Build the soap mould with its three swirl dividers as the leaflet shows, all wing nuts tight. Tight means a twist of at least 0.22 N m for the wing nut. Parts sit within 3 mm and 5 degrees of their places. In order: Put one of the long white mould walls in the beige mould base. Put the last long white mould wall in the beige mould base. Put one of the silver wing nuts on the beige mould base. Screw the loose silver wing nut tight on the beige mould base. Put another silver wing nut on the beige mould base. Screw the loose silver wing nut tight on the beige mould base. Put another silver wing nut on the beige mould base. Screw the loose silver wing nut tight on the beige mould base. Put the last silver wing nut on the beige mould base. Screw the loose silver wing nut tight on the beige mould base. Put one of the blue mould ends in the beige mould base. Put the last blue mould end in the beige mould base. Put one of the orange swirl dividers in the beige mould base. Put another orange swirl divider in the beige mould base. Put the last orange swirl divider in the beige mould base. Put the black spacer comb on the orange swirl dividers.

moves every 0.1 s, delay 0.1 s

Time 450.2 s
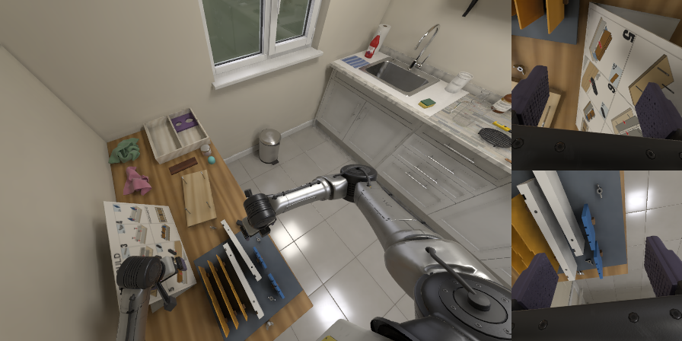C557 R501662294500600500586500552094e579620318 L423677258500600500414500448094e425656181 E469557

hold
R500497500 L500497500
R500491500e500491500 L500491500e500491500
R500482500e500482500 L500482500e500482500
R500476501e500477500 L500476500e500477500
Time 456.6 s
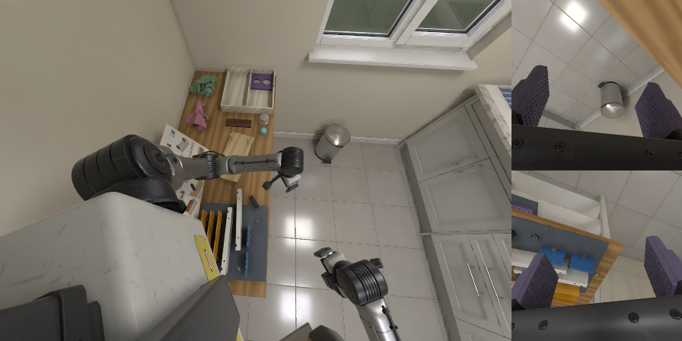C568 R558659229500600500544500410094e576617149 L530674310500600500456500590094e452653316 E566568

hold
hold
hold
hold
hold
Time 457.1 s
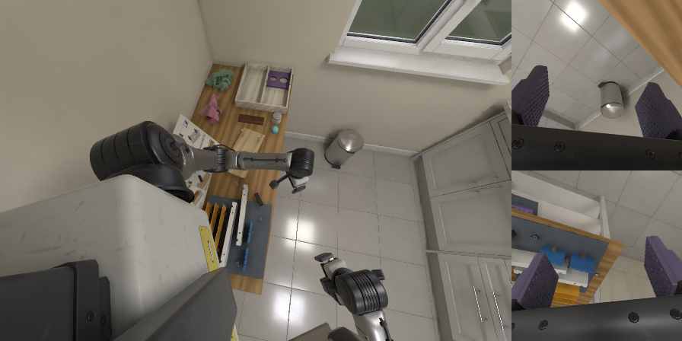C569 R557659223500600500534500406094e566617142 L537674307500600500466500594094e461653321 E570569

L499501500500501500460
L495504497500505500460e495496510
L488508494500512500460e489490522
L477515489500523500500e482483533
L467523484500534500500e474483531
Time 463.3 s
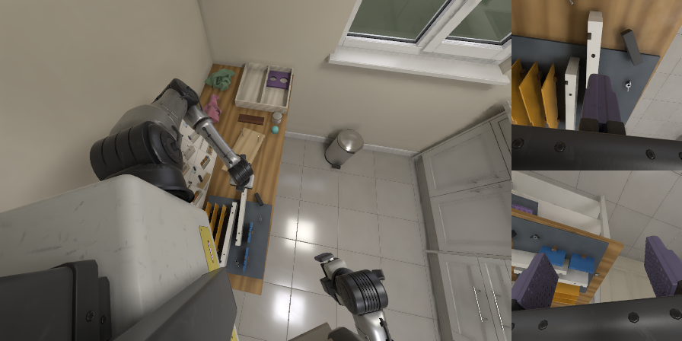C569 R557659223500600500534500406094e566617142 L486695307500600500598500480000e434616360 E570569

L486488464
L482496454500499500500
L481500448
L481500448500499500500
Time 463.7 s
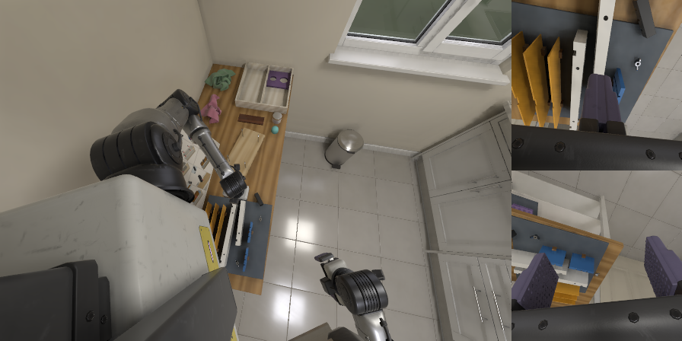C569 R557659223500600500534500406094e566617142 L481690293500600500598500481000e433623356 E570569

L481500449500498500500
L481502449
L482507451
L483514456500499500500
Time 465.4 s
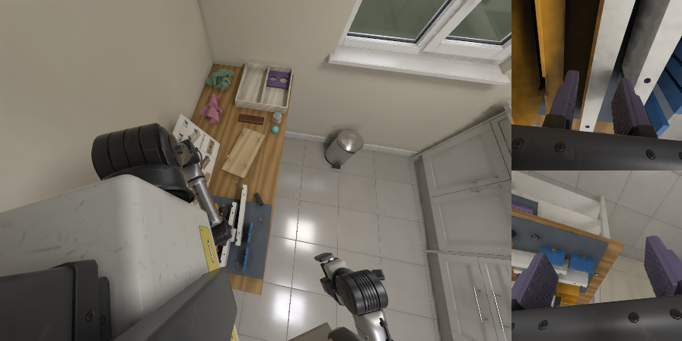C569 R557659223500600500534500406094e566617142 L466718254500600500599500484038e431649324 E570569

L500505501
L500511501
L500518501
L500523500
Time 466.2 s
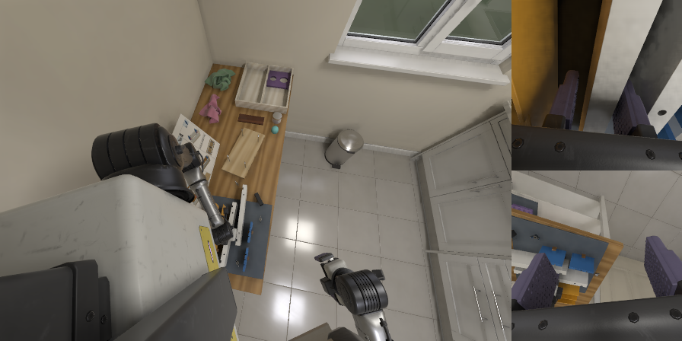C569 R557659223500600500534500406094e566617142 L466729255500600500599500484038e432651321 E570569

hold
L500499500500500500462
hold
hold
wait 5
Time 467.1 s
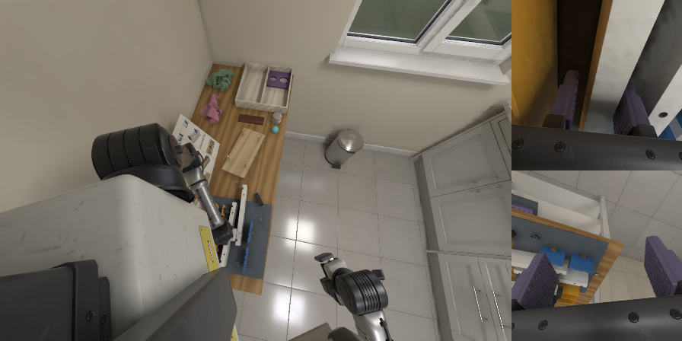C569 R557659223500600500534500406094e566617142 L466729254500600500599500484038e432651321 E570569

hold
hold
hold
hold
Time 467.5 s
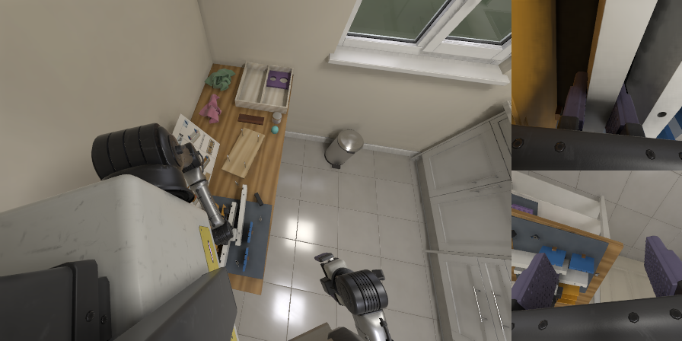C569 R557659223500600500534500406094e566617142 L466729254500600500599500484022e432651321 E570569

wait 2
L499494500
L499485500
L500471500
L501459501
L501453503
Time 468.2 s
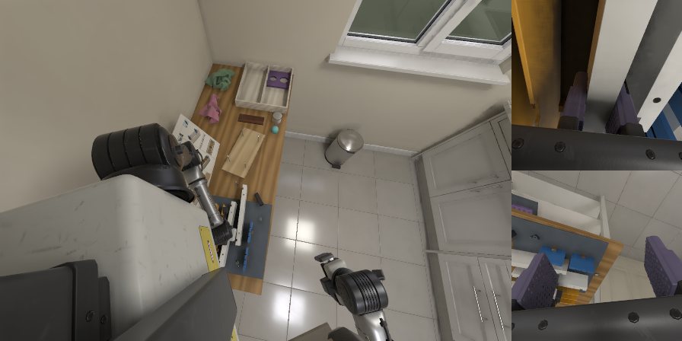C569 R557659223500600500534500406094e566617142 L466723254500600500599500484022e431650323 E570569

L502453506
L504457517500501500500
L508463530500502500500
L511475544500503500500
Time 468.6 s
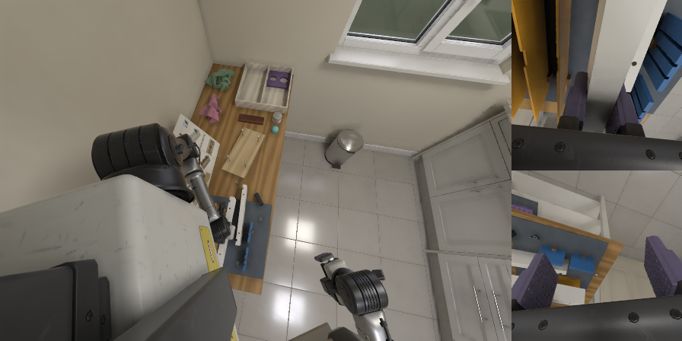C569 R557659223500600500534500406094e566617142 L467704258500600500599500484022e429646330 E570569

L513487552500503500500
L513495556500503500500
L514498557500503500500
L515499558501504499500
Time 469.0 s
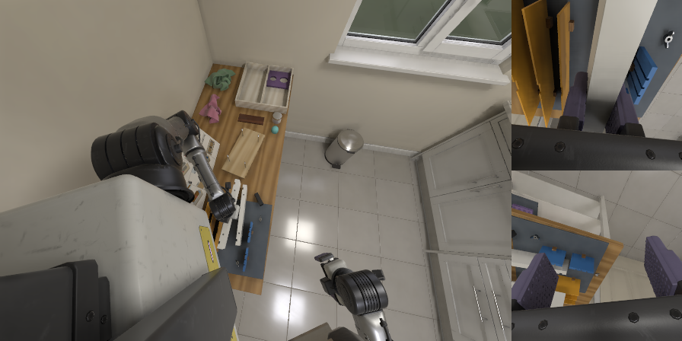C569 R557659223500600500534500406094e566617142 L472697278500600499598500479022e431632347 E570569

L515499558501504499500
L514499557501503500500
L514499557501503500500
L514498558501504500500
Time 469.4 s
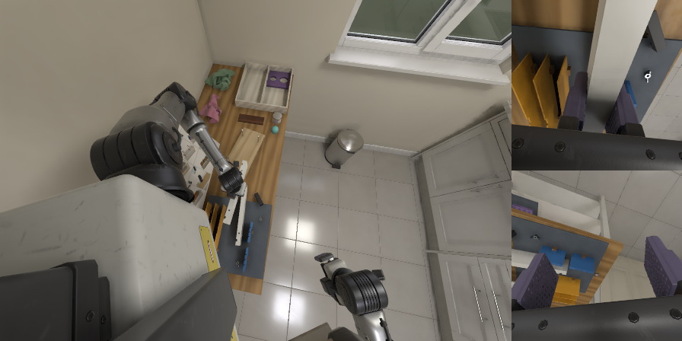C569 R557659223500600500534500406094e566617142 L478697302500600500597500474022e431616360 E570569

L514498558501504500500
L514499558501503500500
L514499557500503499500
L513498558500503499500
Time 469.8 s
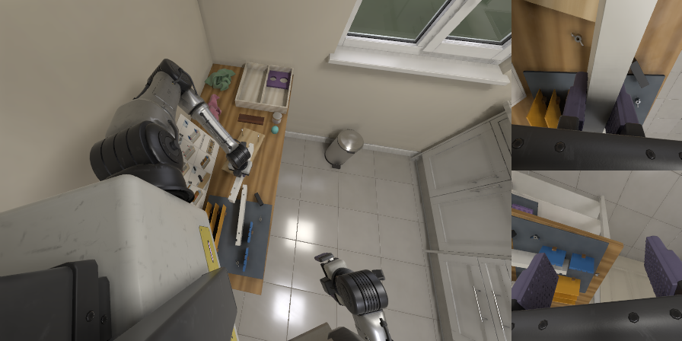C569 R557659223500600500534500406094e566617142 L484697327500600500595500469022e432603367 E570569

L514498558501503500500
L514499558501503500500
L514500556501504500500
L511506547501503500500
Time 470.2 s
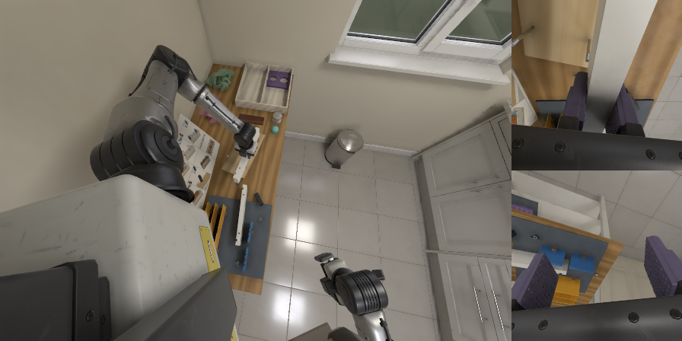C569 R557659223500600500534500406094e566617142 L489697348500600500594500465022e432595370 E570569

L509513535501502500500
L505517519
L502514509
L499508501
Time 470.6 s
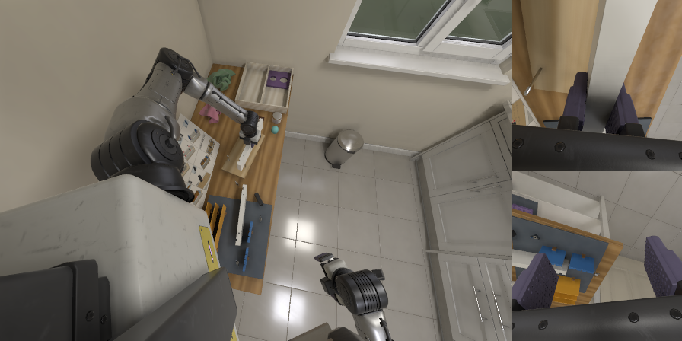C569 R557659223500600500534500406094e566617142 L493701366500600500592500461022e435598369 E570569

L499502500
hold
hold
L501500499500501500500
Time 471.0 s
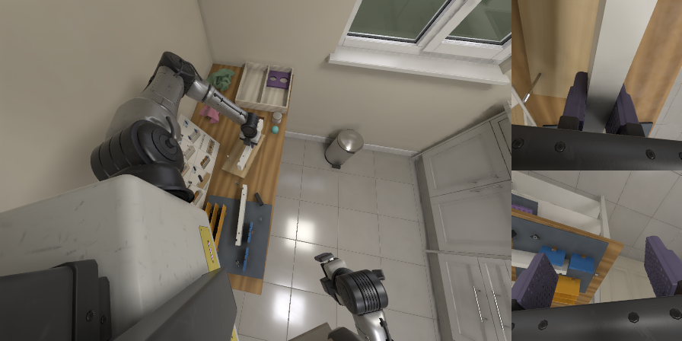C569 R557659223500600500534500406094e566617142 L493705367500600500592500461022e436600369 E570569

L502502499
L503503499500501500500
L502504499
L500504500
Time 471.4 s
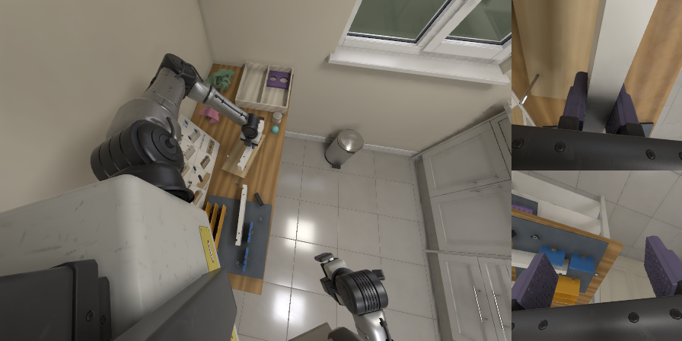C569 R557659223500600500534500406094e566617142 L494706367500600500592500460022e437601368 E570569

L500504500499500500500
L500504499
hold
hold
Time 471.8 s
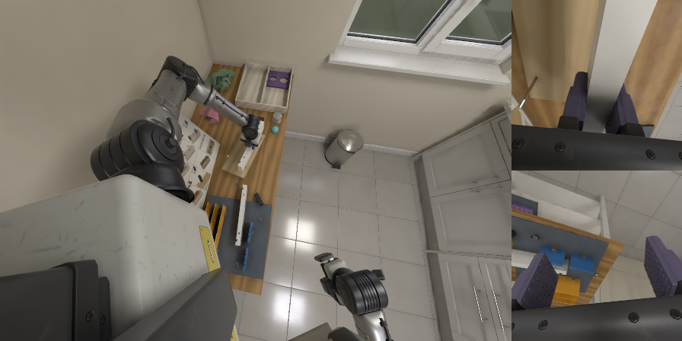C569 R557659223500600500534500406094e566617142 L494708367500600500592500460022e437603368 E570569

L500505499
L500513499
L500522499
L500528499
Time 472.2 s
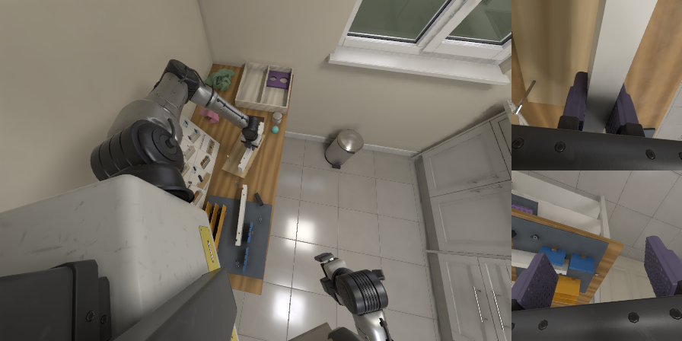C569 R557659223500600500534500406094e566617142 L494712367500600500592500460022e438605367 E570569

L500530499
L500528499
L500520499
L500512499
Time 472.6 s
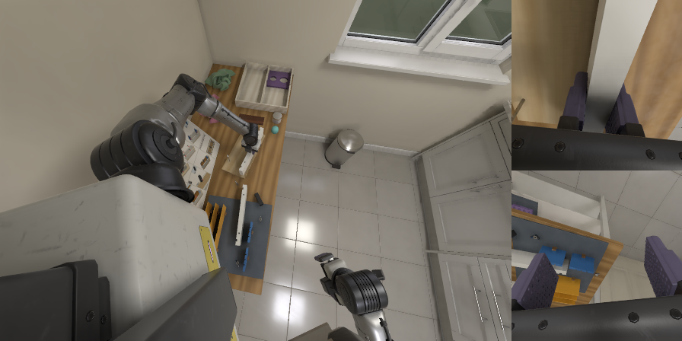C569 R557659223500600500534500406094e566617142 L494724367500600500592500460022e442614363 E570569

L500505499
hold
hold
L500499500500500500500
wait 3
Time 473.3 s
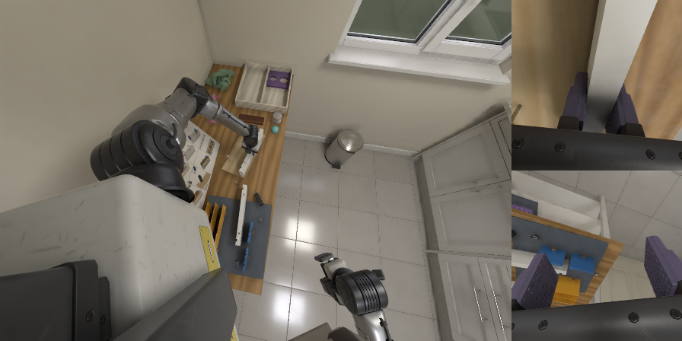C569 R557659223500600500534500406094e566617142 L494726367500600500592500460022e443616362 E570569

L500500500500500500514
hold
hold
hold
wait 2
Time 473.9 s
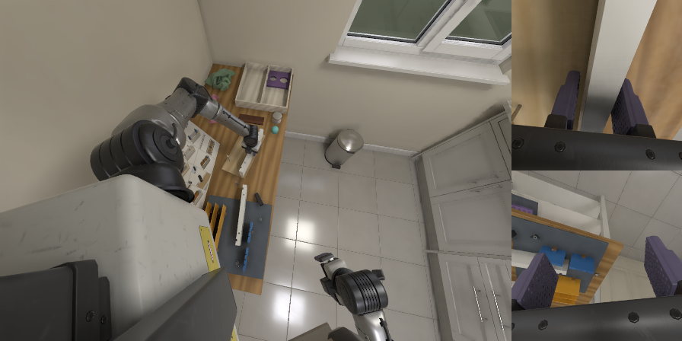C569 R557659223500600500534500406094e566617142 L494726367500600500592500460036e443616362 E570569

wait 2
L500494500
L500487499
L500474498
L499466495
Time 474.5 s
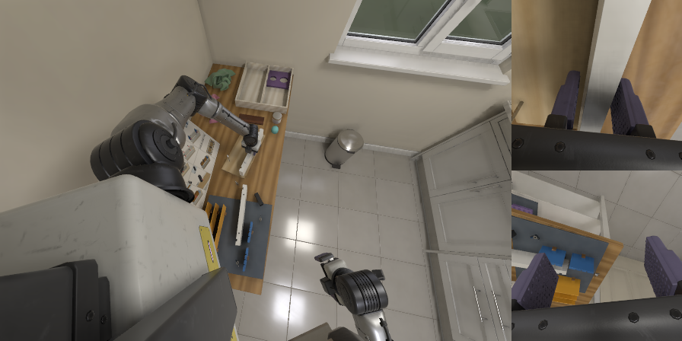C569 R557659223500600500534500406094e566617142 L494724367500600500592500460036e442614363 E570569

L497469484500498500500
L496480469499497500505
L494491454499496500500
L493497446500494500500
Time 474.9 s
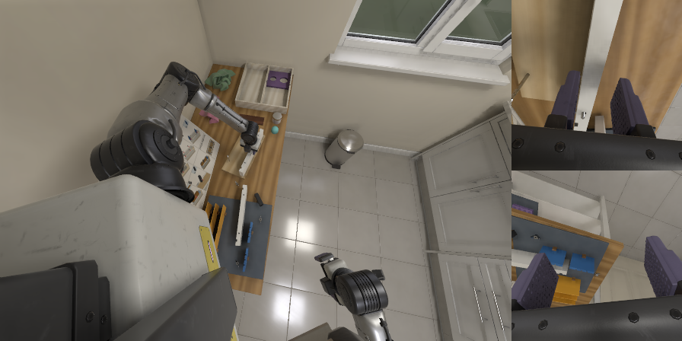C569 R557659223500600500534500406094e566617142 L493711360500600500593500462036e437606366 E570569

L492500442500494500500
L492501442499494500505
L492500443499494500497
L492500442500494500500
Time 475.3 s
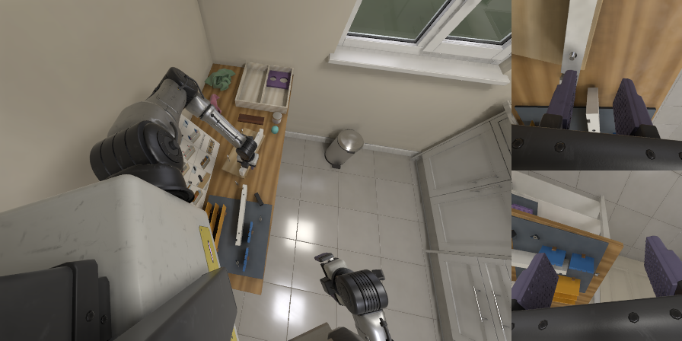C569 R557659223500600500534500406094e566617142 L490710337500600500595500470041e435610364 E570569

L492500442500494500500
L492501443500494501507
L492501443500494501500
L492500443500494500500
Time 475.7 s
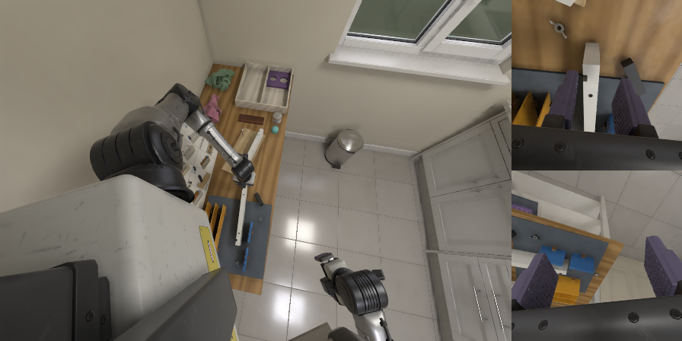C569 R557659223500600500534500406094e566617142 L487711312500600500598500479038e434621358 E570569

L492500443499494500500
L492501446499495500500
L494508454500496500500
L495515465500496500500
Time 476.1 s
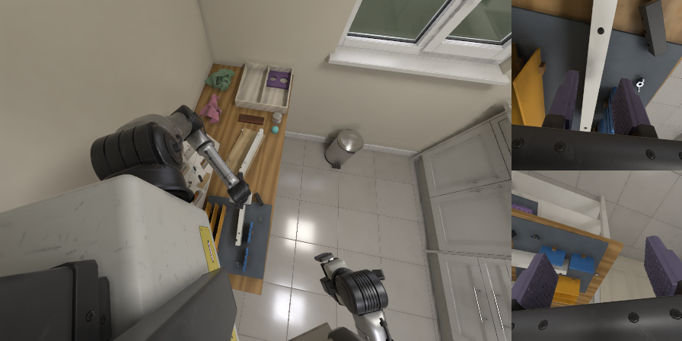C569 R557659223500600500534500406094e566617142 L483711288500600499599500487038e434634346 E570569

L497518480
L499516493
L500509499
L500503500
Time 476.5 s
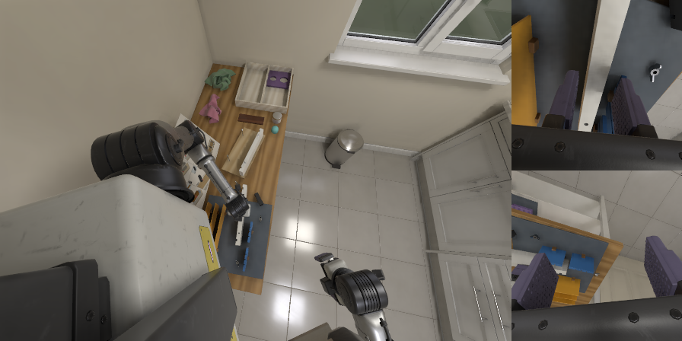C569 R557659223500600500534500406094e566617142 L482717279500600500600500491038e434641338 E570569

hold
hold
L499505499
L498512499500500501500
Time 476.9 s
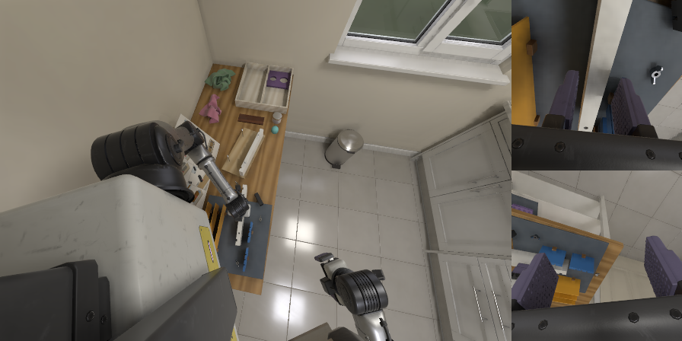C569 R557659223500600500534500406094e566617142 L482718279500600500600500491038e435641338 E570569

L498519499
L500523500
L500521500
L500515500
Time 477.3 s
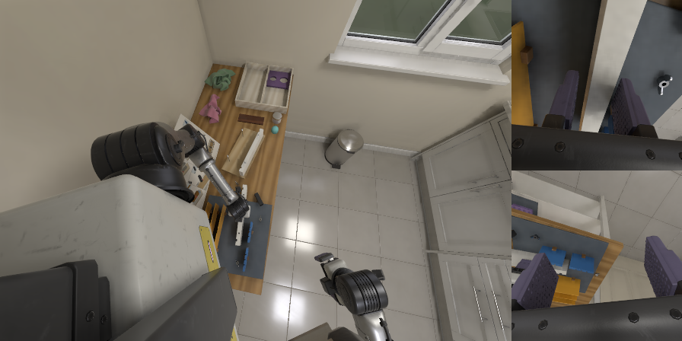C569 R557659223500600500534500406094e566617142 L481725278499600500600501491038e435643335 E570569

L500508500
hold
hold
L500499500500500500462
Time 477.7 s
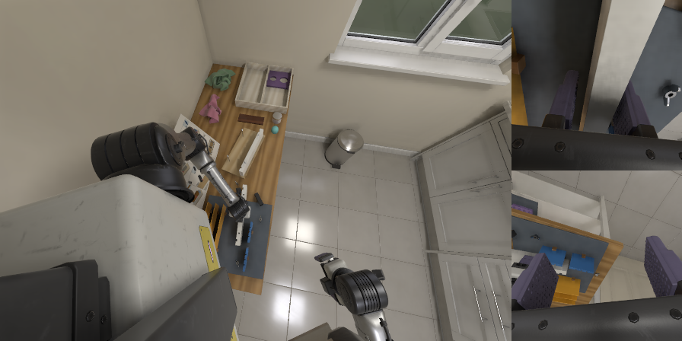C569 R557659223500600500534500406094e566617142 L481730278499600500600501491038e436645334 E570569

hold
hold
hold
hold
hold
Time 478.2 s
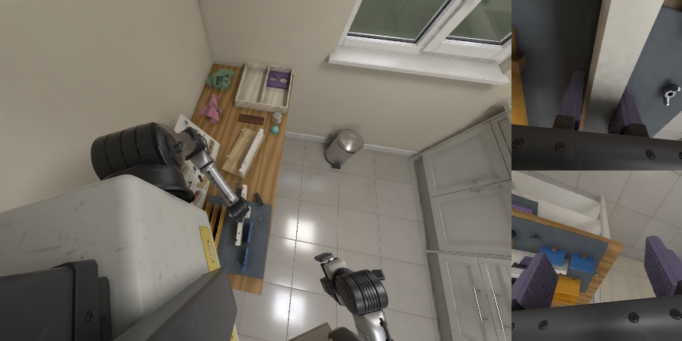C569 R557659223500600500534500406094e566617142 L481729278499600500600501491027e436644334 E570569

hold
hold
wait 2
L499494500
L499485500
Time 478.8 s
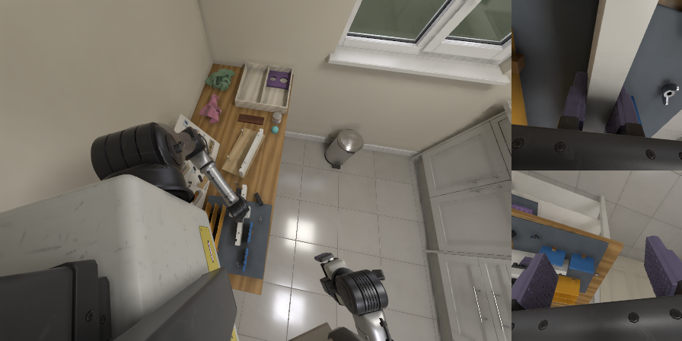C569 R557659223500600500534500406094e566617142 L481729278499600500600501491022e436644334 E570569

L500471500
L501458501
L500452503500498500500
L500452507500495500500
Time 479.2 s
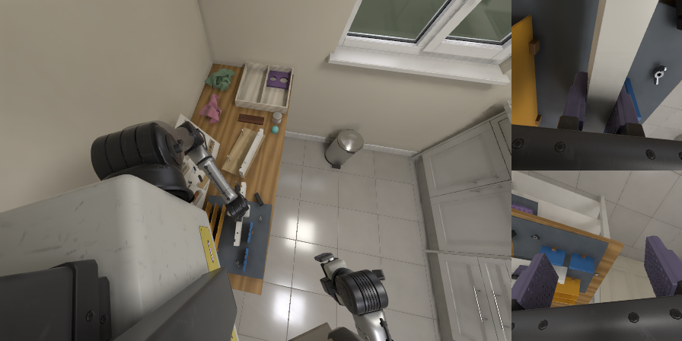C569 R557659223500600500534500406094e566617142 L481716278499600500600501491022e434641338 E570569

L498457518500485500500
L497463531500475500500
L495475544501465500500
L494487552501459500500
